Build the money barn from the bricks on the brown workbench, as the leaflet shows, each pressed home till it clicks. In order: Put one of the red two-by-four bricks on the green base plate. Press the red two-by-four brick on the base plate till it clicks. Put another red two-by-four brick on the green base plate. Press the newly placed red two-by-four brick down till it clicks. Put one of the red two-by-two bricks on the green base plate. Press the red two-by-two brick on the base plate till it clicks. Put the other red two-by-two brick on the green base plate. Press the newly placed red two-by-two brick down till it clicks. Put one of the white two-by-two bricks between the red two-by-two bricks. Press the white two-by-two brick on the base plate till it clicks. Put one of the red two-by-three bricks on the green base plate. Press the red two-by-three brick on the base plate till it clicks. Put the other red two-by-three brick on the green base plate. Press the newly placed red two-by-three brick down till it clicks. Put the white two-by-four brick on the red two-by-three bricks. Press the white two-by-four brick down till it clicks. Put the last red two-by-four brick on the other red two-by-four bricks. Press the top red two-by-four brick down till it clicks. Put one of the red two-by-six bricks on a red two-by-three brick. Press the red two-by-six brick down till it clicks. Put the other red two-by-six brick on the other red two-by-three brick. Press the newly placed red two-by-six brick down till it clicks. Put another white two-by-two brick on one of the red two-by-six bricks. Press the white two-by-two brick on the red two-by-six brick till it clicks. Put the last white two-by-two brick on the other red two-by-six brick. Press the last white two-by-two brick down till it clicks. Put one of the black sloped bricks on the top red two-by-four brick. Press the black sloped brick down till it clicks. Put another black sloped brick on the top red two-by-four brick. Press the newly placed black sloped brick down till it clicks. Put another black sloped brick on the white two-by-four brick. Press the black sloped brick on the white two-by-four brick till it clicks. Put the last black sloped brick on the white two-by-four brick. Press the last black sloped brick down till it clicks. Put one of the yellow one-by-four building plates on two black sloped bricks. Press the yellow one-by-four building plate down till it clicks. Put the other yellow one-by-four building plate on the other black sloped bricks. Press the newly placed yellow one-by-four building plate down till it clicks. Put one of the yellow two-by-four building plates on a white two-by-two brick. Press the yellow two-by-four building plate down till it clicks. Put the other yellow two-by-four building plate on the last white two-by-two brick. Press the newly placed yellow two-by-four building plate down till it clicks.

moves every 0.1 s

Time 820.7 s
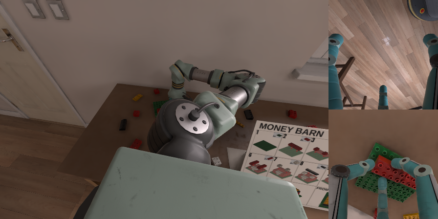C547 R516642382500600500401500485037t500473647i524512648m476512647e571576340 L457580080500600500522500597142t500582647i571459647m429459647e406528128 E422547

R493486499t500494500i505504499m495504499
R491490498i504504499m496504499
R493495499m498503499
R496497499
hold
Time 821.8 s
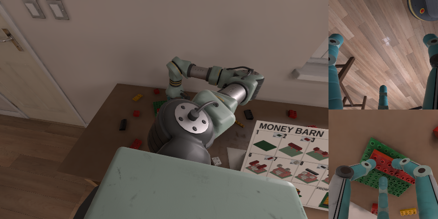C547 R513639382500600500401500485033t500477649i522513649m478512648e570574342 L457580080500600500522500597142t500582647i571459647m429459647e406528128 E422547

Rt500515498i492496500m508496500
Rt500515496i491495499m509495499
Ri491495498m509495498
Ri490494497m510494497
Ri492495498m508495498
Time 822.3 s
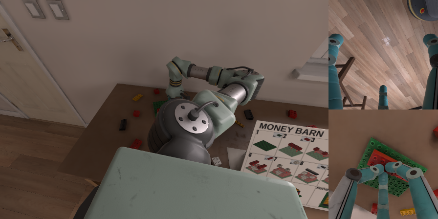C547 R513639382500600500401500485003t500493645i509506647m491505647e570574342 L457580080500600500522500598142t500582647i571459647m429459647e406528128 E422547

Rt500501500
Ri497498499
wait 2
R501503499
R501508499
R501514499
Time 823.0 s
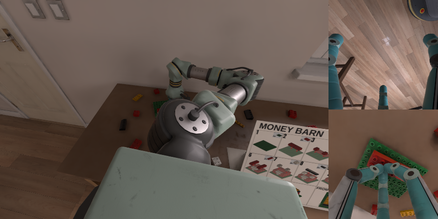C547 R513641382500600500401500485000t500493646i507504646m493504647e570574342 L457580080500600500522500597142t500582647i571459647m429459647e406528128 E422547

R501518500
R501519500i497499499m503499499
R501522500500500500500t500502500i496498498m504498497e498514497
R501520500t500502501i495497498m504498497
R501518500t500502502i494496497m505497497
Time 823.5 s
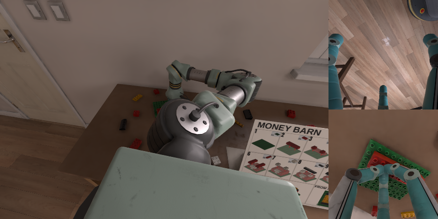C547 R513642384500600502401500485000t500495644i506505646m494505645e569576344 L457581081500600500522500597142t500582647i571459647m429459647e406528130 E422547

R500510500t500503502i494495497m503497498
R500503500t500503502m502498499
R499501500t500501503i498496499m502497500
Rt500499502i498497499m502497499
Rt500498501
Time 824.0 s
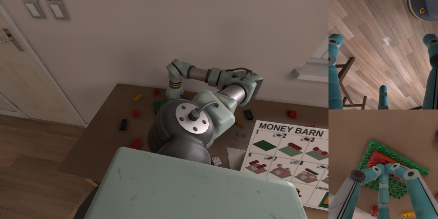C547 R513641382501600500401501485000t500495648i507506647m492506647e569575342 L457580081500600500522500597142t500582647i571459647m429459647e406528129 E422547

Rt500497498i498497498
Rt500496496
Rt500495497
R500495499t500492501i507504501m493504501
R496483498t500486502i514509501m483510501
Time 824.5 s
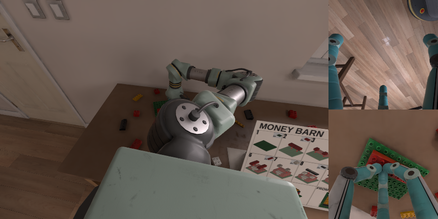C547 R513641382500600500401500485007t500487645i509505646m491505646e570575342 L457580080500600500522500597142t500582647i571459647m429459647e407528128 E422547

R481472497500501500500t500480502i521513501m475515500
R457468495500502500500i516510500m483510500e475491526
R436473492500503500500m492505500e459494537
R423481491500504500500e447497542
R418489491500505500500t500499500e438495543
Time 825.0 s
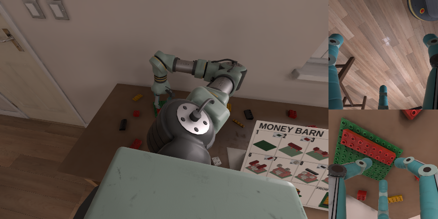C547 R492631380500600500401500489048t500469647i527516647m472516646e559572352 L457580080500600500522500598142t500582647i571459647m429459647e407528128 E422547

R417495491500506500500
R420501491500506500500e429477539
R426506491500506501500e431466533
R438512492500505501500e436463526
R454516493e449470517
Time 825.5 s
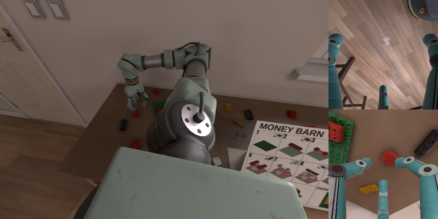C547 R461633377501600501400501497048t500468647i528516647m472516646e531562368 L457580080500600500522500597142t500582647i571459647m429459647e407528128 E422547

R472516495500502501500
R487511497
hold
hold
hold
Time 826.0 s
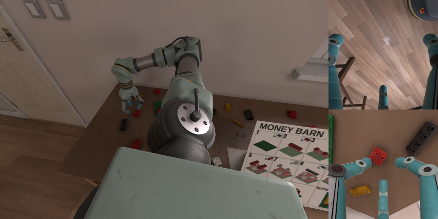C547 R455637376500600500400500498048t500468647i528516647m472516646e522558370 L457580080500600500522500597142t500582647i571459647m429459647e407528128 E422547

hold
R501498499500496500500
R502497498500489500500
R503496497500478500500
R504496496500468500500
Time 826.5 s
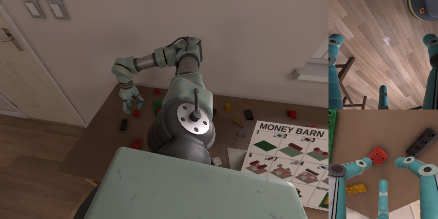C547 R456636375500600500401500484048t500468647i528516647m472516646e523558370 L457580080500600500522500597142t500582647i571459647m429459647e407528128 E422547

R505497495500459500500
R505497495500455500500
R505498495500452500500
R505499494500452500500
R505499494500451500500
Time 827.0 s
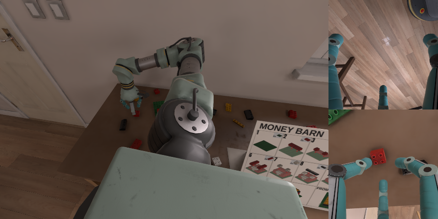C547 R457636373500600500432500427048t500468647i528516647m472516646e525558370 L457580080500600500522500597142t500582647i571459647m429459647e407528128 E422547

R505500495500452500500
R504500496500453500500
R504501496500457500500
R503501497500466500500
R502501497500476500500
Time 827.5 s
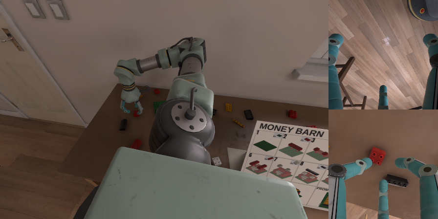C547 R459637372500600500486500401048t500468647i528516647m472516646e526558369 L457580080500600500522500597142t500582647i571459647m429459647e407528128 E422547

R501500499500487500500
R501500499
R501499500500498500500
hold
hold
hold
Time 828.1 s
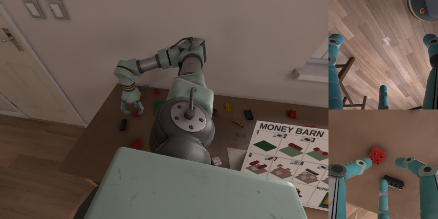C547 R459637372500600500494500400048t500468647i528516647m472516646e526558369 L457580080500600500522500597142t500582647i571459647m429459647e407528128 E422547

R501499499t500482500i493496501m507496501
hold
Rt500482500i493495501m507496501
Ri491495499m509495500
Ri493496499m507496499
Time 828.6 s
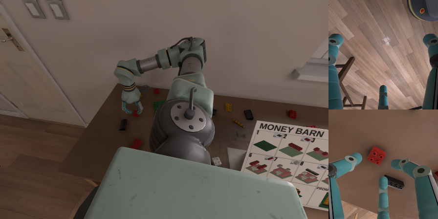C547 R459637372500600500494500400049t500449647i520511648m480512648e526558369 L457580080500600500522500597142t500582647i571459647m429459647e407528128 E422547

Rt500499500
hold
hold
hold
R501503500
R501509500
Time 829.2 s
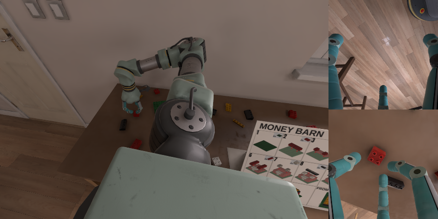C547 R459638372500600500494500400043t500448647i515509647m485509647e526558369 L457580080500600500522500597142t500582647i571459647m429459647e407528128 E422547

R501518499
R501523499
R501523499
R501519500
R501512500
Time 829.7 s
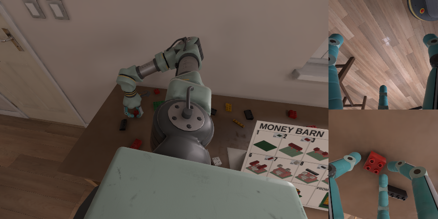C547 R459647372500600500494500400042t500448647i515509647m485509647e523558370 L457580080500600500522500597142t500582647i571459647m429459647e407528128 E422547

hold
hold
R501499499
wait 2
Rt500517500i495497500m505497500
hold
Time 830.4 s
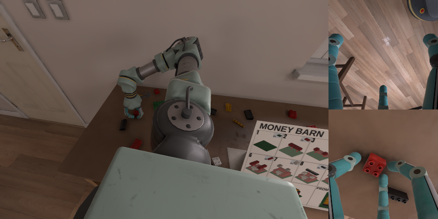C547 R459648372500600500494500400040t500451647i514508647m485509647e522558370 L457580080500600500522500597142t500582647i571459647m429459647e407528128 E422547

hold
hold
Rt500505499i498498499m503498500
Rt500507498i497497498m504497499
Rt500509497i496496498m505496498
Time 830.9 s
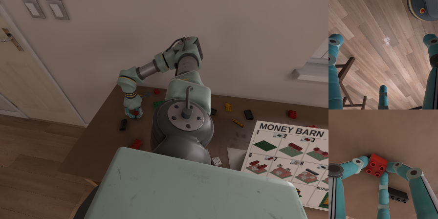C547 R459648372500600500494500400026t500463647i511507647m489507648e522558370 L457580080500600500522500597142t500582647i571459647m429459647e407528128 E422547

Rt500510497i495495497m505495497
Rt500510497i495494497m505493496
Ri494492497m505492496
hold
hold
